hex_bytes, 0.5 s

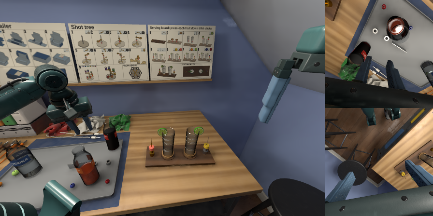R 225 104 143, 0 100 0, -90 0 44, 110. L -300 289 364, 1 98 18, -88 9 -46, 33. Base. Head 26 29. Camera 510, 0 48 88, 100 0 0

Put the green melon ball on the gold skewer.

8008008008008008000006A5B807D684482734EB3B800800800800800
